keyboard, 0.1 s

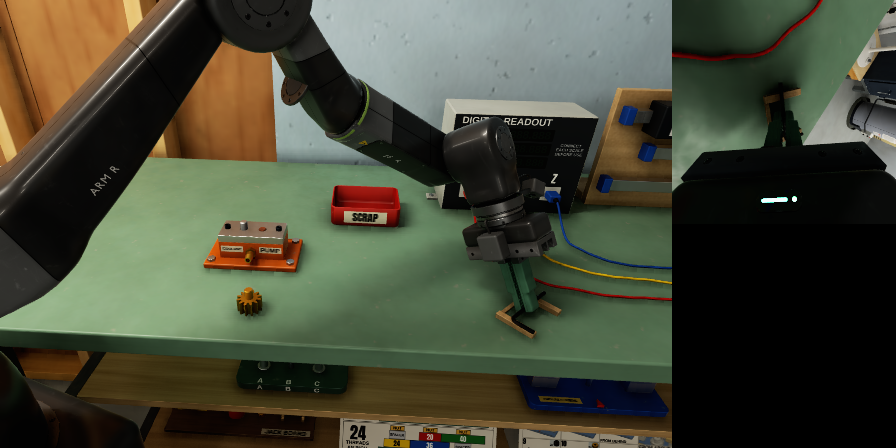R 276 397 490, 33 86 -39, 56 -51 -65, 4. Camera 415, 1 49 87, 100 -2 0

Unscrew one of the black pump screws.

> a1 r7 x4
